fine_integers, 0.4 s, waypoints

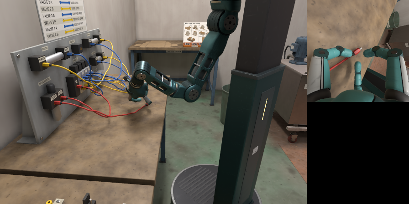R 320 265 842, 30 -60 -75, -61 -72 33, 32, tips 0 -24 137, 21 12 136, -21 12 136. Base. Camera -510 860 1290, 71 -56 -42, -62 -78 -2
31993,26519,84242,24227,-7325,6627,3162,0,-2415,13677,2076,1199,13634,-2096,1210,13649,0,0,0

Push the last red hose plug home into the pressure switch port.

32343,24884,82086,24177,-7420,6591,3172,0,-2409,13677,2034,1231,13634,-2064,1249,13657,8,0,-3
